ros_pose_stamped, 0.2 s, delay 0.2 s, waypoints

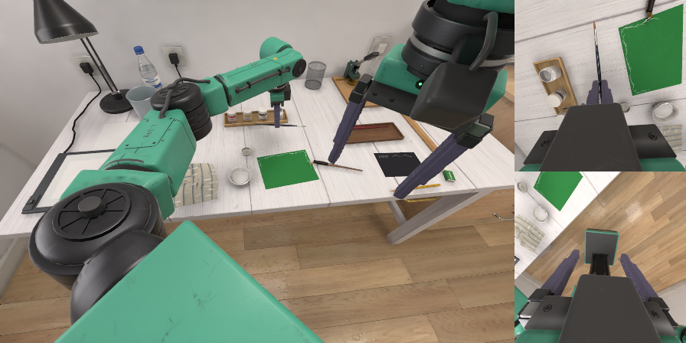R 329 36 338, 0 0 -100, 0 -100 0, 80. L 587 344 87, 9 -5 -99, -78 -63 -4, 4. Camera 111 48 553, 46 38 -80, 63 -78 0
right_pose: {position: {x: 0.3288, y: 0.0361, z: 0.3379}, orientation: {x: 1.000, y: 0.000, z: -0.001, w: 0.001}}
right_gripper: {position: 0.0800}
left_pose: {position: {x: 0.5872, y: 0.3443, z: 0.0869}, orientation: {x: 0.901, y: -0.432, z: 0.051, w: 0.002}}
left_gripper: {position: 0.0041}

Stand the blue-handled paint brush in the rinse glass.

right_pose: {position: {x: 0.3288, y: 0.0362, z: 0.3380}, orientation: {x: 1.000, y: 0.000, z: -0.001, w: 0.000}}
left_pose: {position: {x: 0.5721, y: 0.3952, z: 0.0996}, orientation: {x: 0.874, y: -0.484, z: 0.013, w: -0.037}}
left_gripper: {position: 0.0000}
